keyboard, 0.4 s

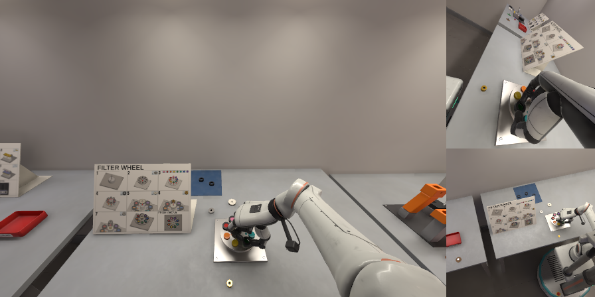R 88 568 330, 0 100 0, -92 0 38, 13, tips 25 42 154, 25 89 156, 9 64 89, -15 61 79, -31 59 72. Base. Camera 629, 0 47 88, 100 0 0

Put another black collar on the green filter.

> a1 f1 w1 x13
